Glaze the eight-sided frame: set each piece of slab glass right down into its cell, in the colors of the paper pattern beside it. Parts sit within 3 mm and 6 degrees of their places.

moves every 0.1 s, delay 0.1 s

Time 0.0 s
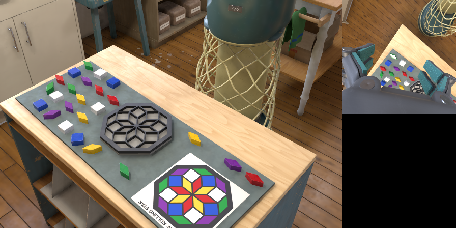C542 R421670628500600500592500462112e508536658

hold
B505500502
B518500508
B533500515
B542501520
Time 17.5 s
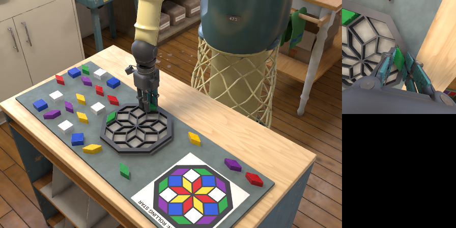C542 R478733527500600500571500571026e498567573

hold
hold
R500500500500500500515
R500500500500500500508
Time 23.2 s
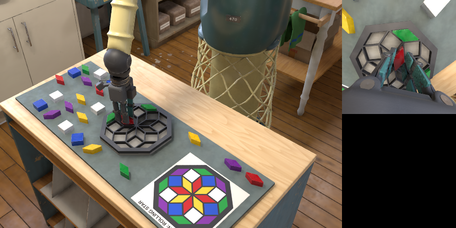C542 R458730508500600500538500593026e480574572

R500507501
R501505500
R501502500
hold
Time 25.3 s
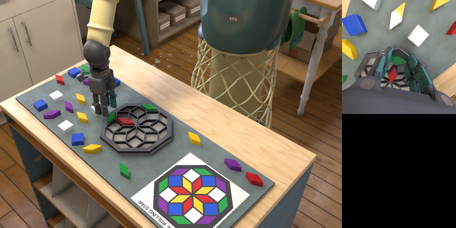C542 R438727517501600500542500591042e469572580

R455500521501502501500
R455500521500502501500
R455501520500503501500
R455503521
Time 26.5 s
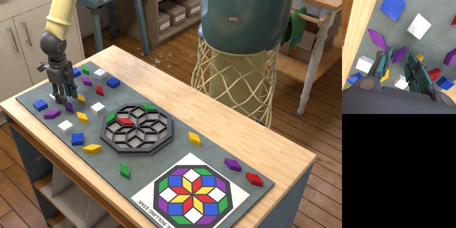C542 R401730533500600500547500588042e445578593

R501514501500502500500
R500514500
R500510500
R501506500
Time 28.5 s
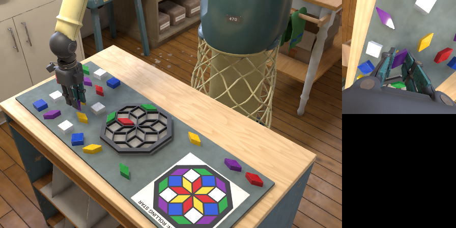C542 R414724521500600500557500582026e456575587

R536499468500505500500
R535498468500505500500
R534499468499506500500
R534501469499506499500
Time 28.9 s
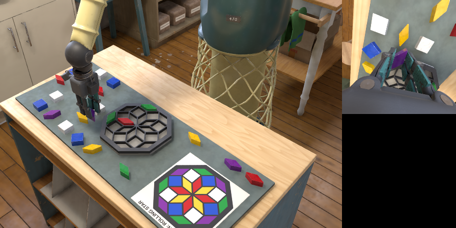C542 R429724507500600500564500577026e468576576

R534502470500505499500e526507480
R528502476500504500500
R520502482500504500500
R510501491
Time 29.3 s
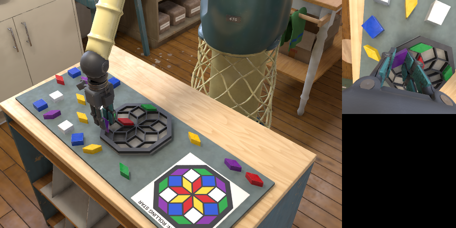C542 R443725495500600501570500572026e480579567

hold
R500500501
hold
R501500500
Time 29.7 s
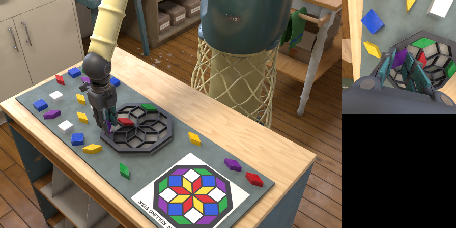C542 R444726494500600500570499571026e481580566

R500505500
R500509499500501500500
R500511499
R500510500
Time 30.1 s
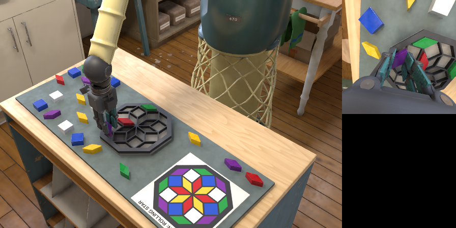C542 R444729494501600500571499570026e481581565

R500509501
R500508501
R501507500
R501505500
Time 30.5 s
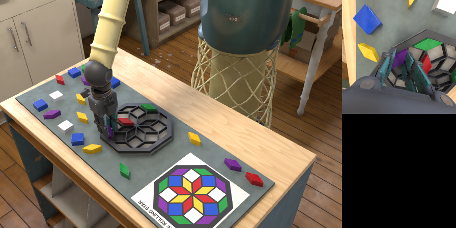C542 R444733494501600500571499570026e480584563

hold
R500500500
hold
hold
R500500500500500501514
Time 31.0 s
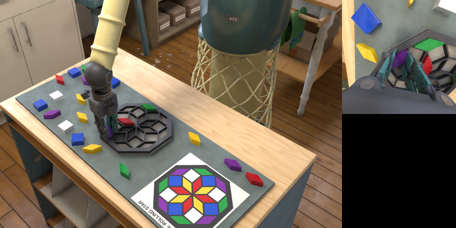C542 R444734494501600500571499570026e480584563

R500500500500500501509
hold
hold
R500497500
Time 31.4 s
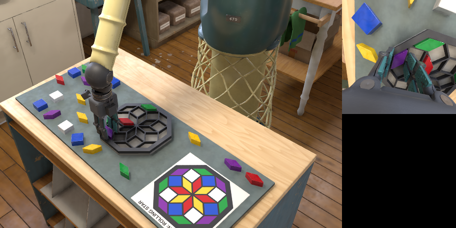C542 R444734494500600500571500570036e480584562

R501492500
R497487501
R489484504
R478487507500499499519
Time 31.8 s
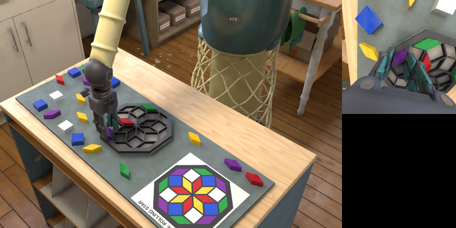C542 R444731494500600500571500570036e480583564

R469494509500498499500
R461499510500498500500e476504508
R455501512500498500500e474506509
R451501514
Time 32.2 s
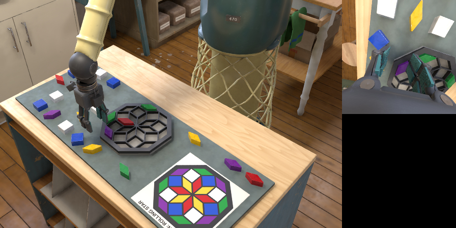C542 R430727498500600500569500572055e472582568

R449503515500498501500
R455506513
R468507510500499500500
R481505506
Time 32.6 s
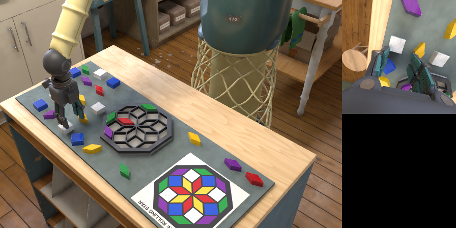C542 R409729504500600500568499574055e458587573

R492501503
hold
hold
hold
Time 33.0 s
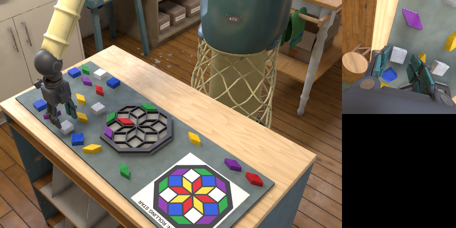C542 R404730505501600500567499574055e454588574

R500507500
R501513500
R501514499
R500511499
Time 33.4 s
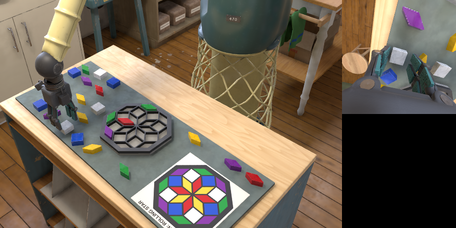C542 R404733505500600500567500574055e453590573

R500506500
R501502501
hold
hold
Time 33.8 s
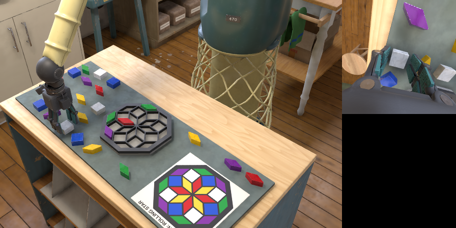C542 R404736505500600500567499574055e453592572

R501499500500500500479
hold
hold
R500500500
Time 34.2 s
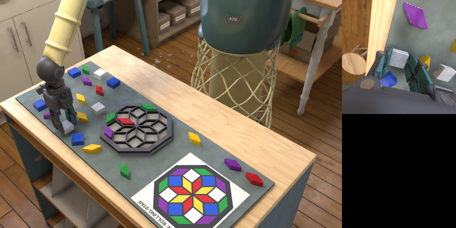C542 R404736505500600500567499574040e453592572

R500499499
R500493500
R502486500
R510478500500500500504
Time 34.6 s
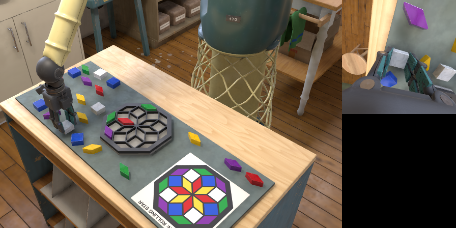C542 R404735505500600500567499574040e453592573

R519475499e519479503
R530479499500501500500
R539485499500502500500
R548493499
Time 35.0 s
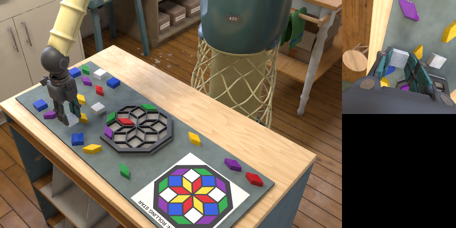C542 R412726505500600500568500574040e460583574

R553497498500501500500
R556500498501501500500
R555501498501502500500e536490492
R544502499e529493493
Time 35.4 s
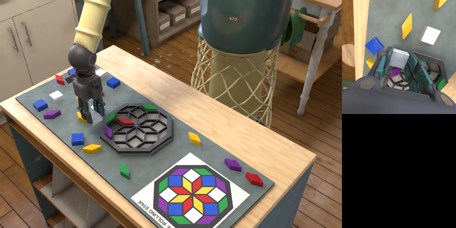C542 R434725504500600500569500572040e474576572

R531502500e519496496
R515501500e507498499
R504500500e501500500
hold
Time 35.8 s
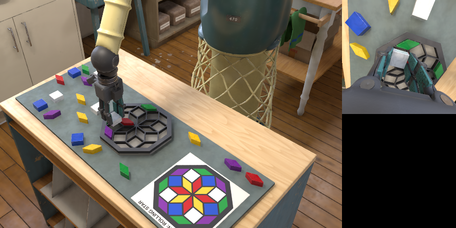C542 R448726504499600500570500571040e484574570

R500500500
R500501500
R500505499
R500510499
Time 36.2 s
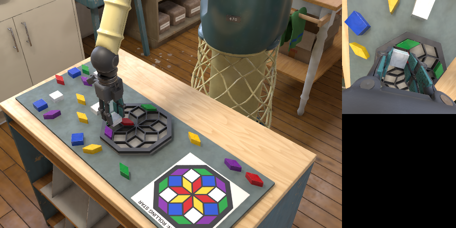C542 R448726504500600500570500571040e483575570

R501511499
R501509500
R500507500
R500505500
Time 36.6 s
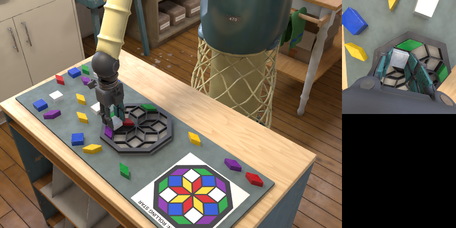C542 R448730503500600500570500571040e482577568

hold
hold
R501499500
hold
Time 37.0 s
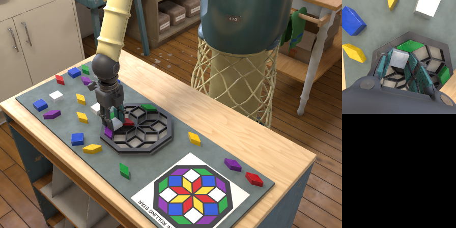C542 R448732503500600501570500571040e482578567

R500500500499500500515
R500500500499500500508
hold
hold
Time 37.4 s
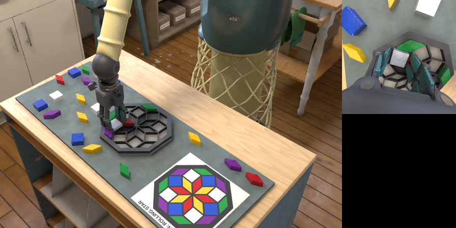C542 R448732503500600500570500571052e482578567

R499499501
R493493503501496500500
R484486505500491500494
R474487508500488499500
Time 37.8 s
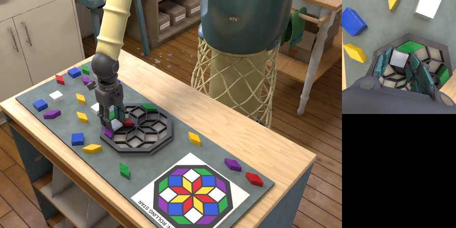C542 R448732504500600500570500572048e481578568

R466492511500485499500
R458497512500484500500e466502517
R453499514500484500500e465505517
R453500515500483500500e462508520
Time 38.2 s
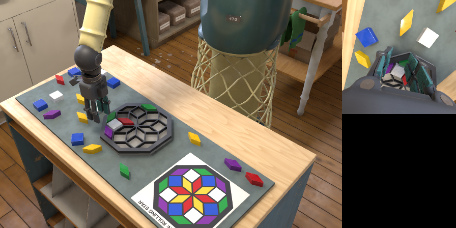C542 R432727508500600500551500586042e467577576

R451500516500483501500
R451500516500484501500
R452500515500484500500
R452502515499484500500
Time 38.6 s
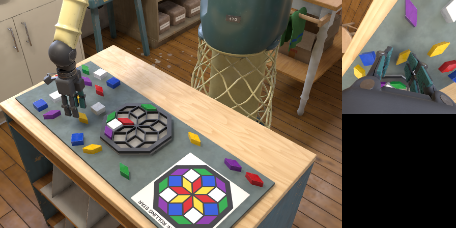C542 R413727514500600500530500595042e450581585

R453504515500484500500
R462506512500486501500
R473506508500488501500
R487503504500493501500
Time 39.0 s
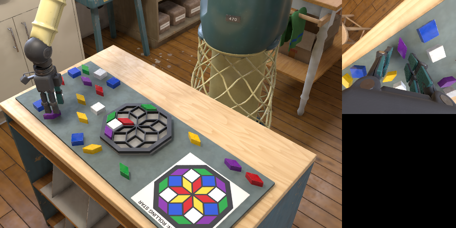C542 R390729521501600500504500600042e434588595

R497501502
hold
hold
hold
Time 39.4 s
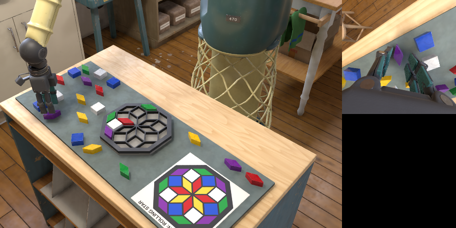C542 R387730522500600500498500600042e432590597

hold
R501507500500499500500e500503495
R501514500500498500500
R501515500
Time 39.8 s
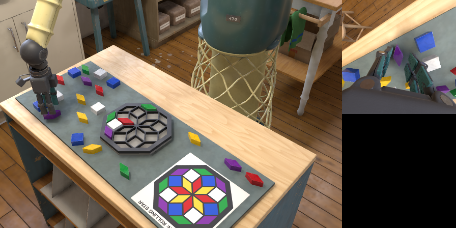C542 R387732523500600500497500600042e432590596

R501511500
R501506501
hold
hold
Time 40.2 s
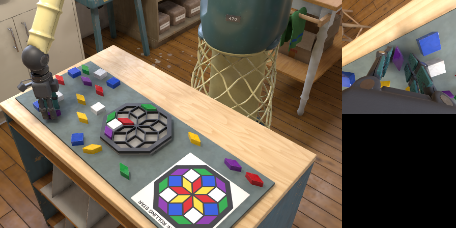C542 R387736522500600500496500600042e431593594

R500500500500500500478
R500500500
hold
hold
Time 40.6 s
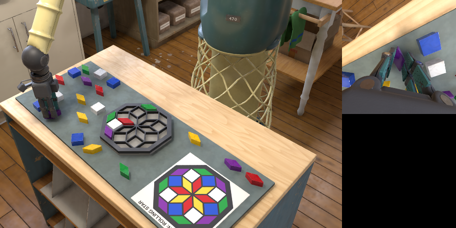C542 R387737522500600500496500600027e430593594

R501498500
R501492500
R502485500
R508479500
R517476501
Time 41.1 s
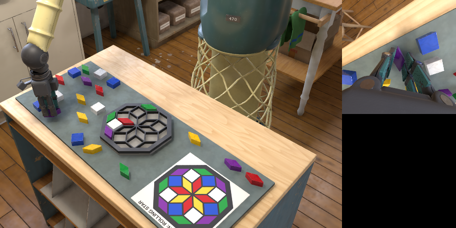C542 R387735522500600500496500600026e431591595

R527479502
R534485502500501500500
R542492502
R547497503
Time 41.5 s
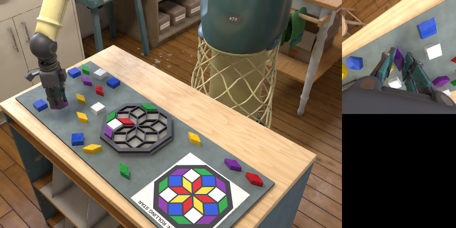C542 R396726523500600500496500600026e438582597

R549499504e527483491
R549499503
R549499503500501499500
R548499504
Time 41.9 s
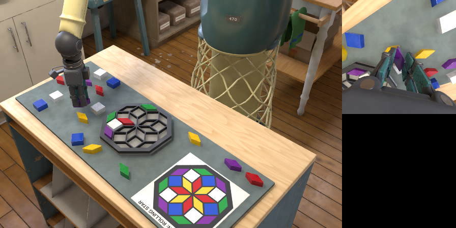C542 R419725525500600500497500600026e450574594

R548499504501501500500
R549499503501501500500
R549500503
R547501503500501499500
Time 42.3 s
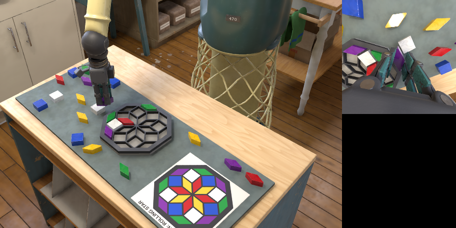C542 R440725526499600500499500600026e462568590

R538502503
R527502502e517496493
R514501500e510498496
Re501500499
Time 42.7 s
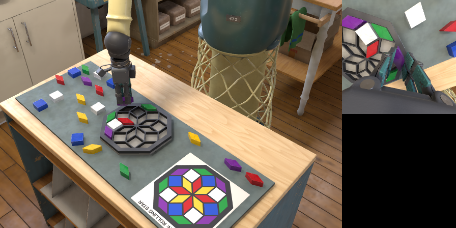C542 R457726527500600500500500600026e473565587

hold
R499500501
hold
hold
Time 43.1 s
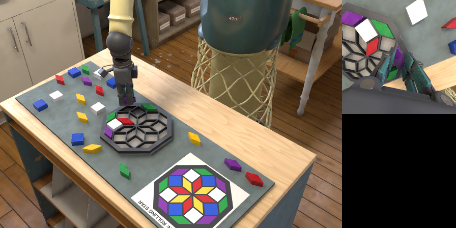C542 R458726528500600500500500600026e473565586

R498492506500500503500
R494487514500500506500
R492496522500500508500
R489510528500500510500
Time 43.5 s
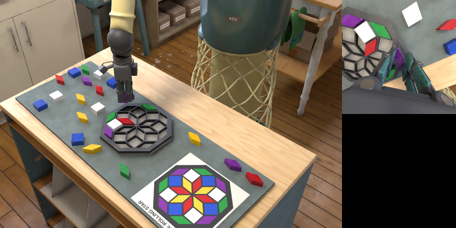C542 R456723530496600500500500600026e478562588

R485517534500500511500
R484517537501500510500
R487517533501500509500
R491518525500500508500
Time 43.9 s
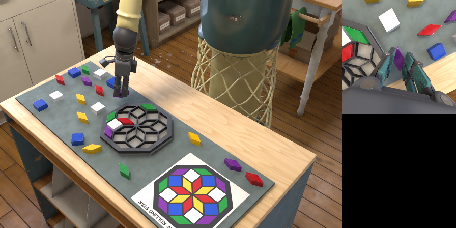C542 R450729545482598500500500600026e490562581

R496517512500500505500
R499513503
R500509501501500501500
R500508501
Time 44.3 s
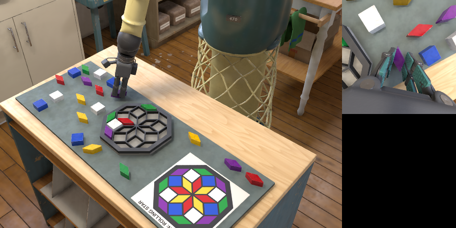C542 R448736551475597500500500600027e498567572

R501505500
R501505500500500500515
R501505500500500499508
hold
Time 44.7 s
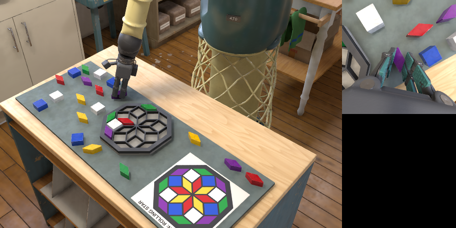C542 R448737551474596500500500600027e499569571

hold
R501498500
R501495500
R502492500
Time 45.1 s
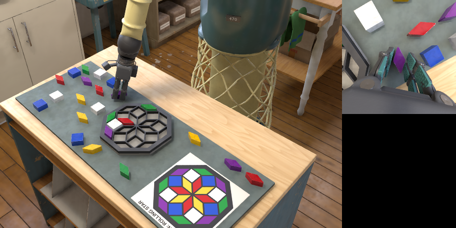C542 R448738551475597500500500600035e498569570

R503490500
R503489500
R504488500
R503488500500500499518
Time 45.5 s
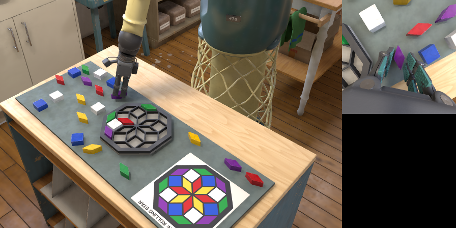C542 R449734551474597500500500600035e499566574

R499489500500500494500e474488524
R495490500500500488500e446488537
R493491500500500484500e431491545
R493491500500500483500e427496548
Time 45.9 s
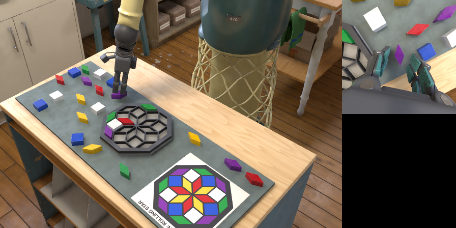C542 R449729551483599500500500600053e488561584

R496493500500500488500
hold
R501499499500500499500
R502499499
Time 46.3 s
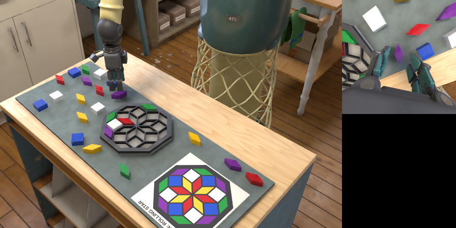C542 R446726551500600500499500600053e467560598

R500500501500500500489
R500506502
R501512502500501500500
R502510501
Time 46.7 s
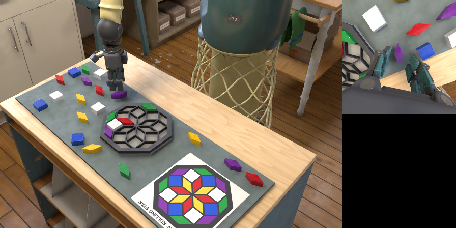C542 R447727551500600500499500600048e467561597

R501504500
hold
hold
hold
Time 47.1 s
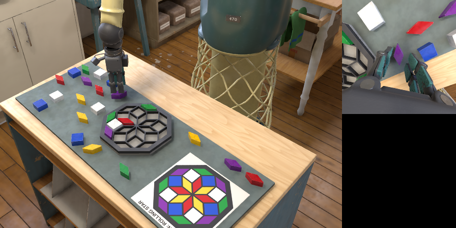C542 R447730552500600500500500600042e466562595

R500500500
hold
hold
R500507500500501500500
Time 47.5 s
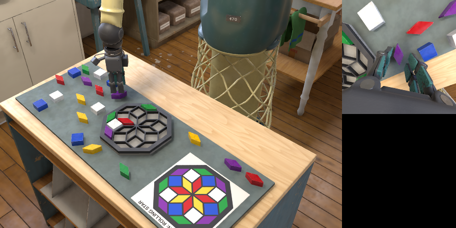C542 R447730552500600500500500600042e466562596

R500514501500502500500
R500515500
R500511500
R500506501
